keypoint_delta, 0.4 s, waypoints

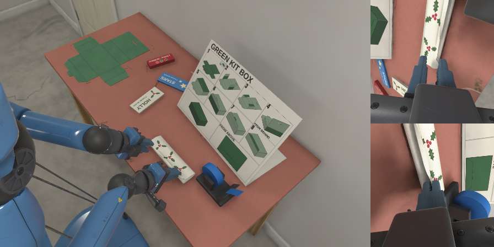R -34 884 438, 62 61 50, 48 -79 38, 2. L -129 851 524, 50 77 40, -60 64 -48, 19. Camera 919, 0 81 59, 100 0 0

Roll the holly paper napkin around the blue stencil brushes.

R500500500498503498502496502 L523482513476515479474532478
